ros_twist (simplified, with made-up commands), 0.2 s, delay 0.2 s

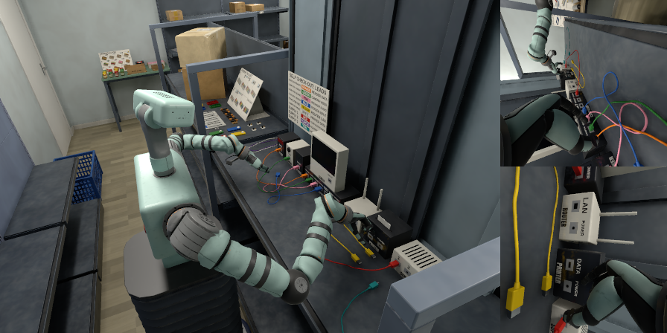R 599 -253 88, 28 -63 -73, 91 41 0, 33, tips 13 8 105, 13 71 105, 5 37 63. L 436 261 115, 67 18 -72, -25 97 1, 14, tips 13 -20 104, 13 -58 105, 5 -36 62. Base. Camera -6 -838 882, 27 80 -53, 93 -36 -7

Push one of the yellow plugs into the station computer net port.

right_twist: {linear: {x: 0.008, y: 0.024, z: -0.031}, angular: {x: -0.04, y: -0.01, z: -0.66}}
right_gripper: {position: 0.033}
right_thumb: {thumb_x: 0.000, thumb_y: 0.000, thumb_z: 0.000}
right_index: {index_x: 0.000, index_y: 0.000, index_z: 0.000}
right_middle: {middle_x: 0.000, middle_y: 0.000, middle_z: 0.000}
left_twist: {linear: {x: -0.001, y: 0.002, z: 0.000}, angular: {x: 0.00, y: 0.00, z: 0.00}}
left_gripper: {position: 0.014}
left_thumb: {thumb_x: 0.000, thumb_y: 0.000, thumb_z: 0.000}
left_index: {index_x: 0.000, index_y: 0.000, index_z: 0.000}
left_middle: {middle_x: 0.000, middle_y: 0.000, middle_z: 0.000}
cmd_vel: {linear: {x: 0.000, y: 0.000}, angular: {z: 0.00}}
